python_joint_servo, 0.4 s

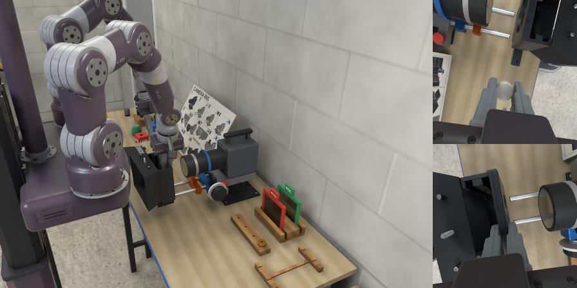R joints -38 -3 73 84 45 19 -94, 303 68 208, 2 31 -95, 100 0 2, 12. L joints 25 1 52 104 34 35 -144, 321 234 243, 1 -34 -94, -100 -3 0, 23. Torso joints 844. Base. Camera -12 -923 823, 40 79 -47, 89 -45 1
right.servo_j([-0.666, -0.055, 1.273, 1.468, 0.790, 0.332, -1.647])
right.gripper.move(0.012)
left.servo_j([0.438, 0.026, 0.914, 1.822, 0.588, 0.605, -2.509])
left.gripper.move(0.023)
torso.move(0.844)
base.move(0.000, 0.000, 0.000)

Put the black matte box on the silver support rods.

right.servo_j([-0.641, -0.072, 1.299, 1.437, 0.826, 0.361, -1.689])
right.gripper.move(0.000)
left.gripper.move(0.015)
